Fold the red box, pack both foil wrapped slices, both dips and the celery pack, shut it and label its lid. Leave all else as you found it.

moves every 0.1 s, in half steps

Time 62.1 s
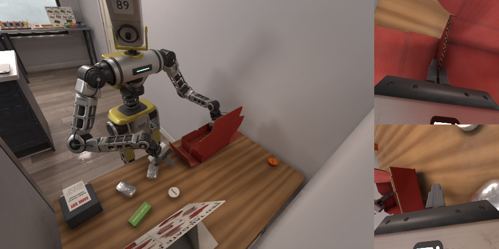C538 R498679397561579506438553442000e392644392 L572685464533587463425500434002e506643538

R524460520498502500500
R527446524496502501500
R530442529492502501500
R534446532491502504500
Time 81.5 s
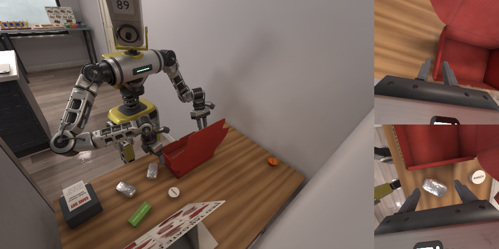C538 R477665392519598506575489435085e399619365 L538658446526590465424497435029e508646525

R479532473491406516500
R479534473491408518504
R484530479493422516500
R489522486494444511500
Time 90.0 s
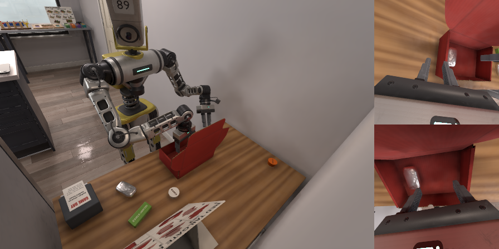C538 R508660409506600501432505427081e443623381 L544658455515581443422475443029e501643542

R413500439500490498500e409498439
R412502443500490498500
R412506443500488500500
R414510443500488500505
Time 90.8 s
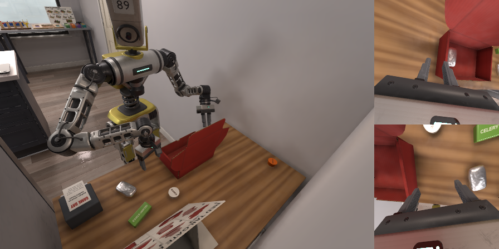C538 R469664383509600501445505417086e398617364 L544658455516581443422475443029e501643542

R416518444496488503500
R416522444496488503500
R418524444496488503500
R423526445496488503500
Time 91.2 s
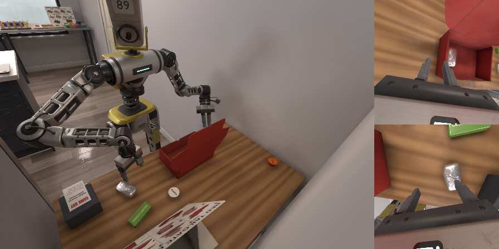C538 R451669371507600499453502412086e378606364 L544657455516581443422475443029e501643542

R438526452496490503500
R455522466496492503500
R476512482
R493504493
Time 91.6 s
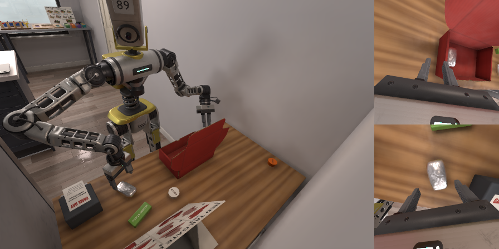C538 R443672365506600497458500409086e370599365 L544658455516581443422475443029e501643542

hold
hold
R503526495500504500500
R508554488500506500500
R510560488
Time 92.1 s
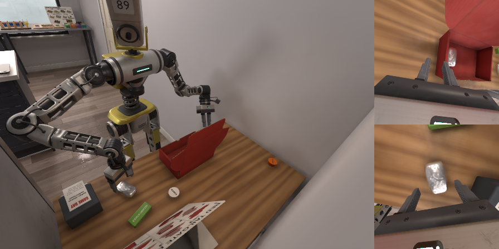C538 R444678363505600497455500411086e372603365 L544658455516581443422475443029e501643542

R511554492
R509540496e514520501
R508526497e512508498
Re506504499
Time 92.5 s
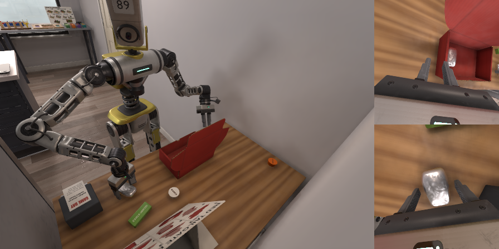C538 R446688362505600497455500411086e375607366 L544657455516581443422475443029e501643542

R500502500
hold
R500500500
R500500500500500500460
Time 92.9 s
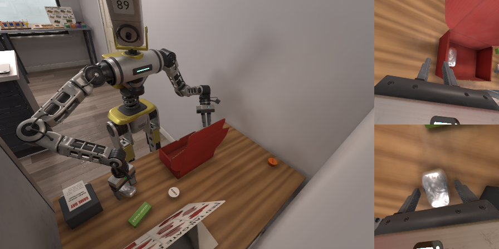C538 R446688362506600497455500411086e375608366 L544658455516581443422475443029e501643542

hold
R500500500
hold
hold
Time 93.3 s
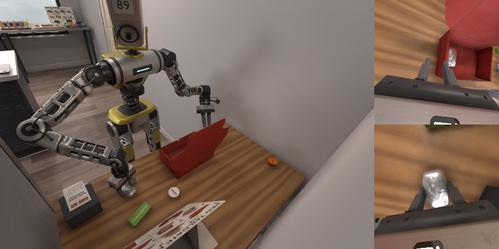C538 R446688362506600497455500411052e375608366 L544658455516581443422475443029e501643542

hold
R492468503500500500492
R490436512
R518430529502506500500
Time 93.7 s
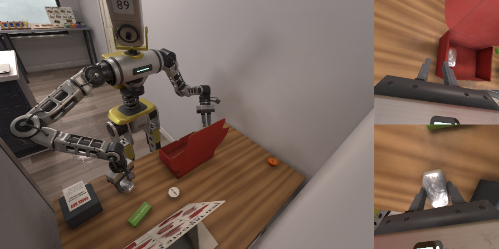C538 R445679364506600497454500411051e373604365 L544657455516581443422475443029e501643542

R553440545502512498500
R573450554502512498504
R577456555502512498500
R580460556502512500500
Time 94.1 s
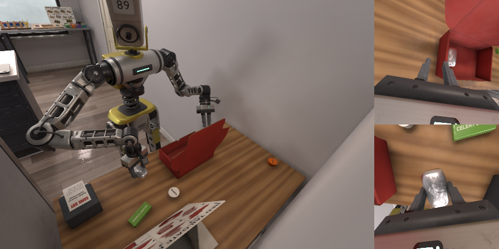C538 R461668376507600498446502416051e384611364 L544658455516581443422475443029e501643542

R582464556502510500500
R582470558500510500500
R582472560500510500500
R584476560502510498500e605520517
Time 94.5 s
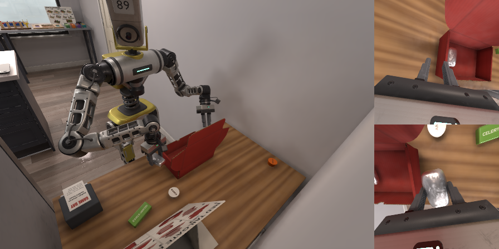C538 R479661389507600498440502420051e406620366 L544658455516581443422475443029e501643542

R586478559502510498500
R584482560500510500500e606500525
R585486562500510502500e602486524
R585488562502508500500
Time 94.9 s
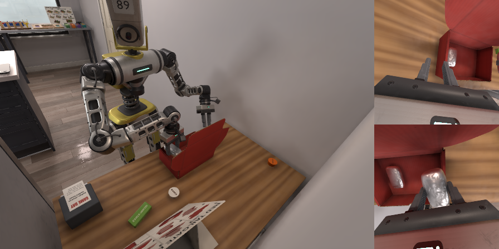C538 R498658402506600498434502425051e430620371 L544658455516581443422475443029e501643542

R585490562502508500500
R585494562500510500500
R583498562500510502500
R581504564500510502500
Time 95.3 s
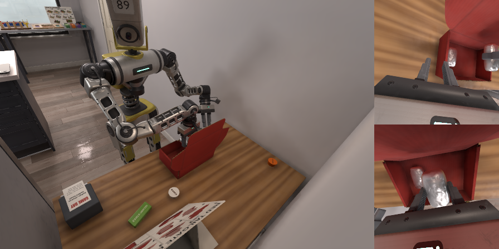C538 R517657417504600498428501431051e450618384 L544658455516581443422475443029e501643542

R579508563500510502500
R563510553500508500500
R546510540500506500500
R524506520500504500500
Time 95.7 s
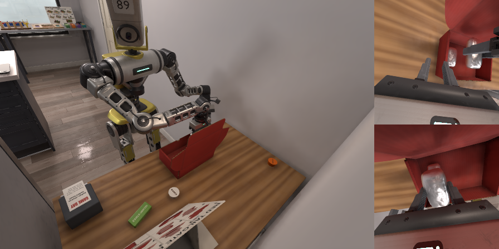C538 R530659427502600497424500435051e463614398 L544658455516581443422475443029e501643542

hold
hold
hold
R500536500
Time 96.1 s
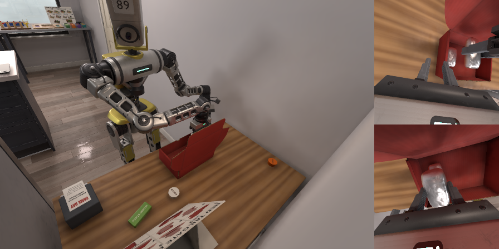C538 R530660427503600497424500435051e464614399 L544657455516581443422475443029e501643542

R500570500
R500582498e490522510
R500578498e492518510
R500558498
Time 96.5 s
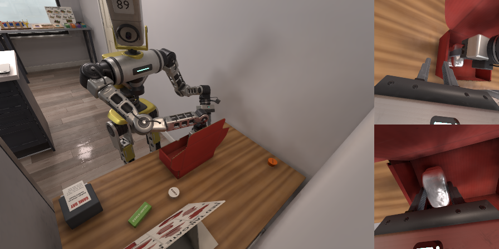C538 R530677427502600497424500435051e462619402 L544658455516581443422475443029e501643542

R500534500
R500516500
R500508500
hold
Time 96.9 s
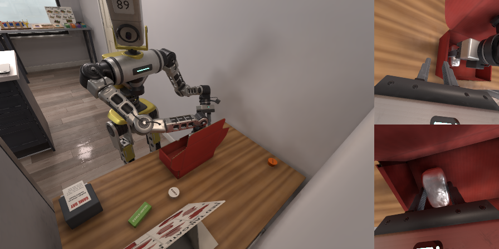C538 R530681427502600497424500435051e461621403 L544658455516581443422475443029e501643542

R500500500500500500518
hold
hold
hold
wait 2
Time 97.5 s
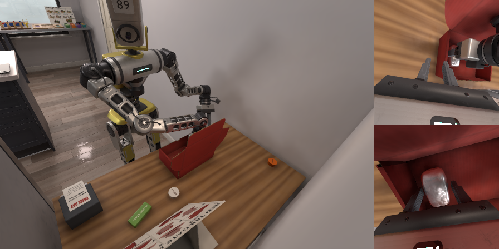C538 R530681427502600497424500435069e461621403 L544658455516581443422475443029e501643542

R500466502
R500430502
R500416502
R495422497500498500505
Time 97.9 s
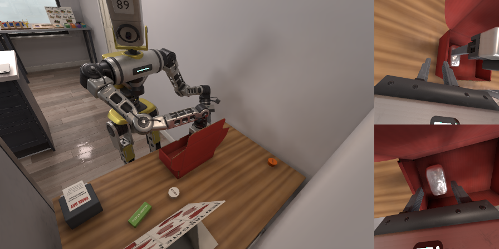C538 R530666427503600497424500435071e462617400 L544658455516581443422475443029e501643542

R469440473495486495500
R440458448488474490500
R425470437486468488500e433502411
R423478435488466490500
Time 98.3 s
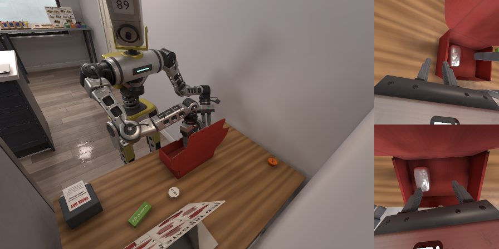C538 R517657416512599490438500421074e453617386 L544658455515581443422475443029e501643542

R424482433490464492500
R426486430490464492503
R428494428490464492500
R431500425491462494500
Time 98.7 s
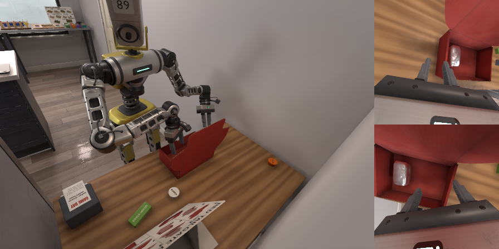C538 R501654400522597488463497407077e432615369 L544658455516581443422475443029e501643542

R435506423493462495500
R441510421495460495504
R450520418497456494500
R460528416499454494500
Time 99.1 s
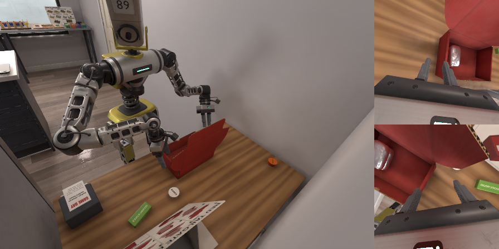C538 R488657382530595493494495400081e408610360 L544657455516581443422475443029e501643542

R478536415501454494500
R495542416503452493500
R516548420505452493500
R534550429507456495500e528504499
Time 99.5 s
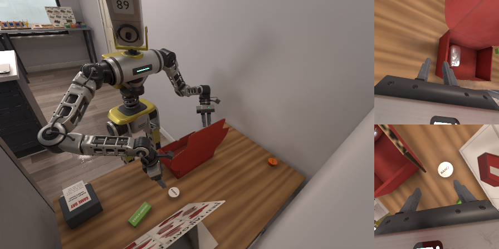C538 R489667364535593508529498404081e397607359 L544657455516581443422475443029e501643542

R541542448505466495500
R536530465504478497500
R519518484502488500500
hold
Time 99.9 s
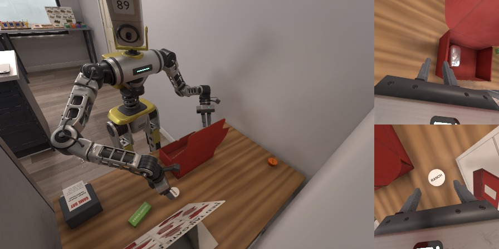C538 R495673358534592516543500410081e406609360 L544658455516581443422475443029e501643542

R500500500
hold
R502504502
R511524502
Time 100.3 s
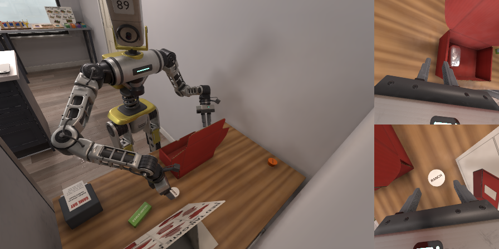C538 R496674358534593516543500410081e406609360 L544657455516581443422475443029e501643542

R521546506
R526554509
R524550510
R518538509
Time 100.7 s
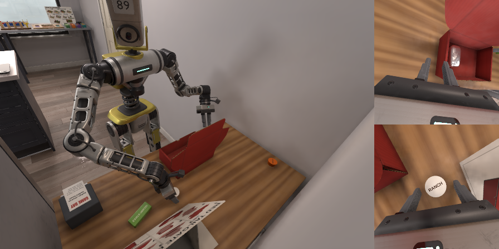C538 R501685360534593516543500410081e413615363 L544658455516581443422475443029e501643542

R511524506
R507510503
hold
hold
R500500500500500500460
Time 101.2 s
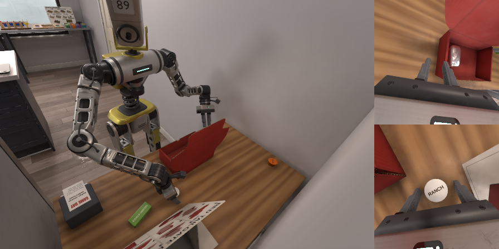C538 R502687360534593516543500410081e415616364 L544658455516581443422475443029e501643542

R500500498500500500460
R500498500500500500470
R500498500
hold
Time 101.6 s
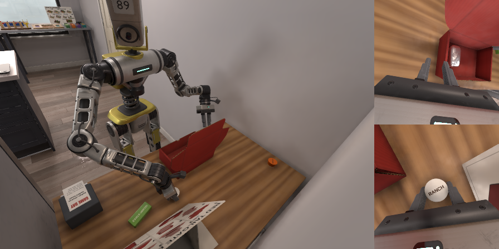C538 R502687360534593516543500410049e415616364 L544658455516581443422475443029e501643542

hold
R500500500
R498496498
R484470493
R470444491500502500500
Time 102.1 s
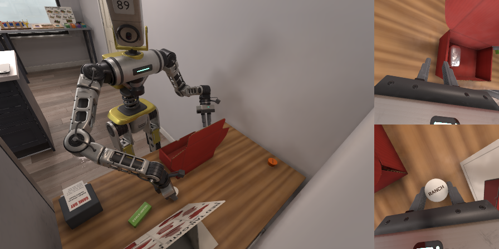C538 R500683359534593516542499409049e413615363 L544658455516581443422475443029e501643542

R448446518501514506500
R434460549502528512500
R439462564503538516500e451476491
R454454572503544518500e476478492
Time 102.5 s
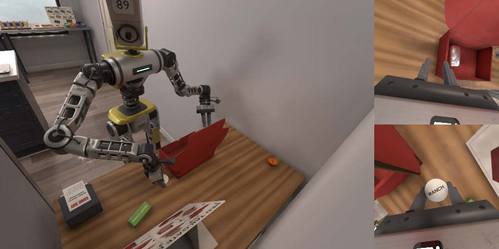C538 R487672370529595509520503402049e400609360 L544657455516581443422475443029e501643542

R478450577501548516500
R498450580499550516500
R519450580501548514500
R533454579500548510500
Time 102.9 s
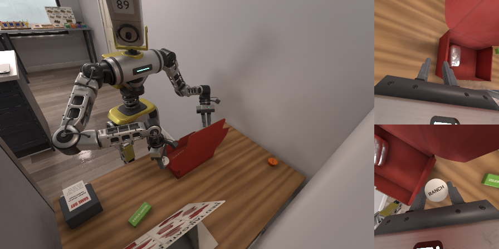C538 R488661387520598500483503402049e407609360 L544658455516581443422475443029e501643542

R544462581499548508500
R549472580499548508500
R553482580499546506500
R557492579499544504500
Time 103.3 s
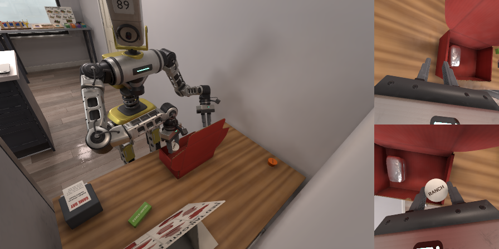C538 R499656405513599493449501414049e430614367 L544658455516581443422475443029e501643542

R557504579500544502500
R553514578500542500500e581514564
R543518565500534500500
R531516547500526500500
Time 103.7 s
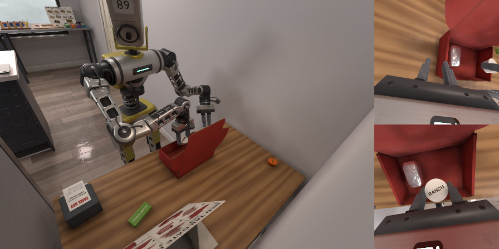C538 R510659420509599489426499432049e448617381 L544658455516581443422475443029e501643542

R515510526502514500500
hold
R500500500
hold
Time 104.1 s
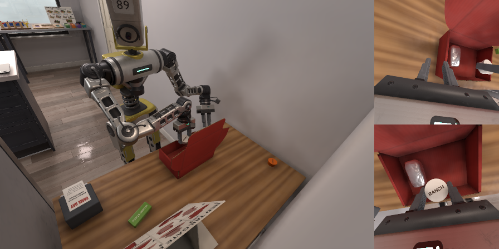C538 R511660422509599490424500435049e450619384 L544657455516581443422475443029e501643542

R500508500
R502544498
R502582498
R502598498
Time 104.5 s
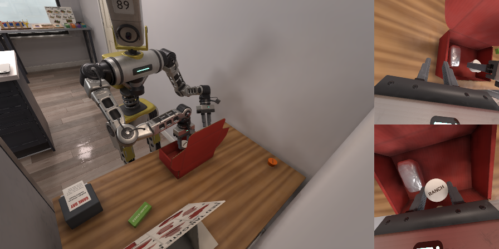C538 R511672422509599490424500435049e448622386 L544658455516581443422475443029e501643542

R502594498
R500564500
R500532500e496504503
R500518498
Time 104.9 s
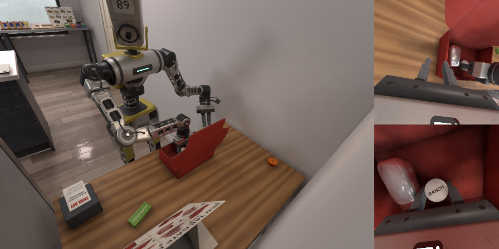C538 R511684422509599489424500435049e446627388 L544657455516581443422475443029e501643542

R500514498
R500512500
R500508500
R500508500
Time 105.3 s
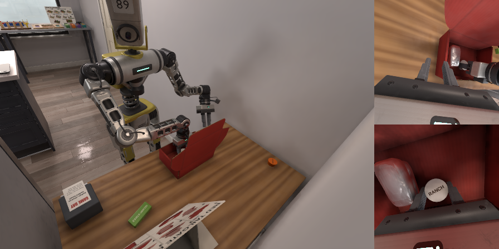C538 R511686422509599489424500435050e446627388 L544657455516581443422475443029e501643542

R500508500500500500514
hold
hold
hold
hold
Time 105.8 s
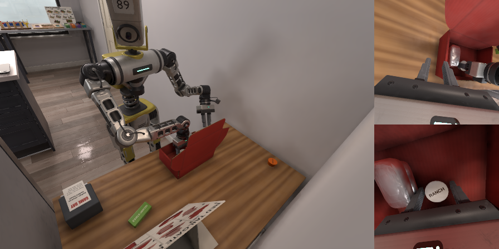C538 R511687422510599489424500435064e445627389 L544658455516581443422475443029e501643542

hold
R500452500 L527486511502496502500
R498406502 L553470523503492504500
R498390502 L573466531503490504500
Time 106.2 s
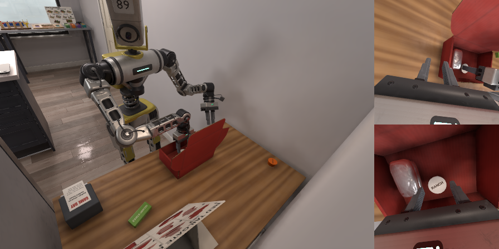C538 R511674422510599489424500435064e446625387 L551653458516582445425474440029e505641542

R493396497500500502500e518462478 L584466535505490503500
R472430469503496504500 L588468539507492505500
R446468439505490505500 L589470542509494504500
R435488423503490506500 L588470547513492502500
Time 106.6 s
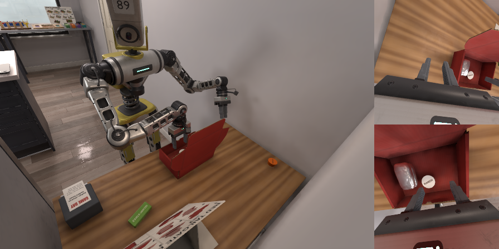C538 R503661413508599492427500432064e443619378 L571646467517585451429476434029e517635541

R432496419501490506500 L582470550513492502500
R433502421501490504500 L568476546512494500500e538468495
R433506421499492504500 L548484538510496500500
R434506419497492507500 L524492520506498501500
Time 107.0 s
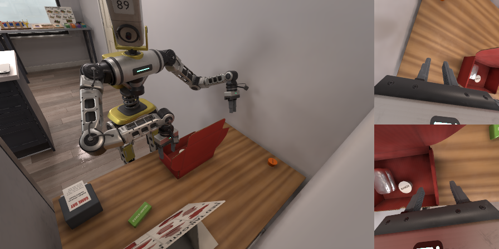C538 R488661395505600492432498427064e424617367 L585641476518589458432480429029e526628540

R437504422495492507500
R450502436495494505500e438474475
R461500452497496505500 L498500500
R479500475
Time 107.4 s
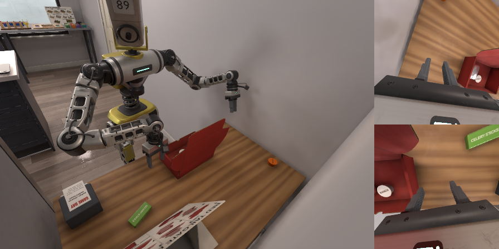C538 R477661382502599489435493424064e410611361 L585641476518589459432481429029e527627540

R495500493498500500500
hold
hold
B500500496
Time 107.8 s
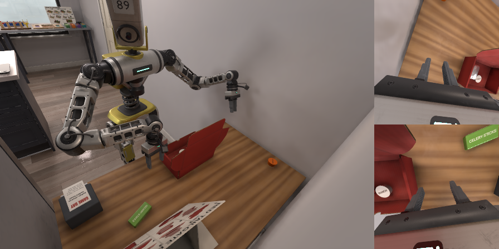C538 R477661382502599489435493424064e409611361 L585641476518589459432481429029e527627540

B503500486
B508500471
R500502498 L501500496 B513500456
B516499445
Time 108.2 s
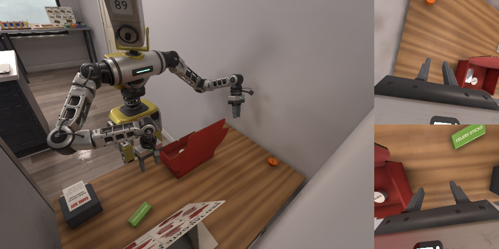C538 R470661375501599488428493431064e402611361 L587641457513589457425481437029e534627530

R498500498 B517499437
L500500498 B518499432
B519499431
B518499435
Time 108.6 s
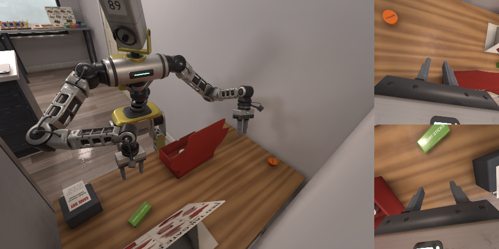C538 R453661363499599489415493448064e384611364 L584642419504589455414481454029e548627502

B516499441
B513499450
B510499462
L500500502 B506500477
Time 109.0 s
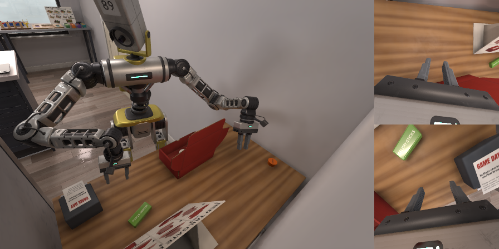C538 R440661357497599489408493460064e370611368 L578642394498590455408481466029e554627478

R502500502 L501498504
hold
L501500504
R500500498
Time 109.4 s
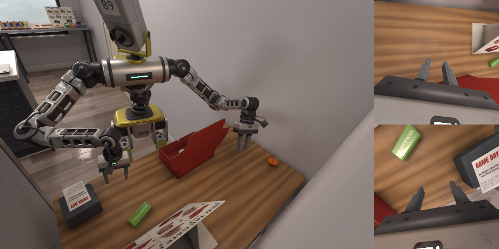C538 R440661358497599489408493461064e370611369 L578641394498589455408481467029e555627477

hold
hold
L505500503502498500514
L532506519509492494500
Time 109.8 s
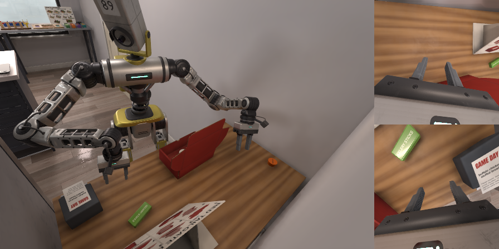C538 R440661357497599489408493461064e370611369 L579642395499590456408482465043e555627477

L563514535514484487518
L586528545515476483500
L597542549513470481515
L598550547507468482500
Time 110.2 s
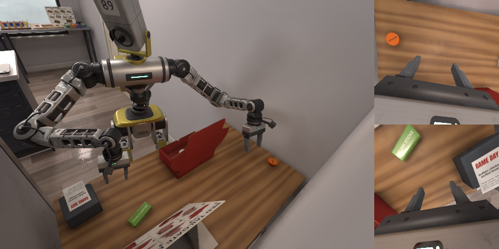C538 R440661357497599489408493461064e370611369 L599649405518593468415498447077e557624481

L598554545501468484504
L594560544497468484500
L591562542491466485500
L589564541487466486500
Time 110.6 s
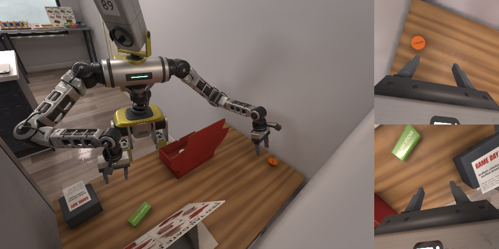C538 R440661357497599489408493461064e370611369 L620662414535589471431503427081e555626485

L585562539486466488500
L569554534488470490500
L551538525488478492500
L527520513493488495500
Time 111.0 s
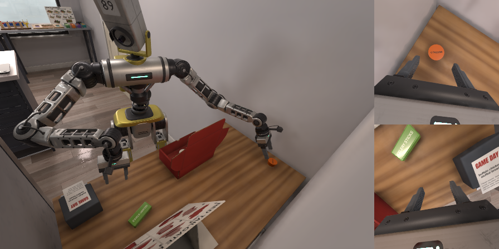C538 R440661357497599489408493461064e370611369 L633673421546584471447500415081e553628484

hold
L500500500
hold
L502504498
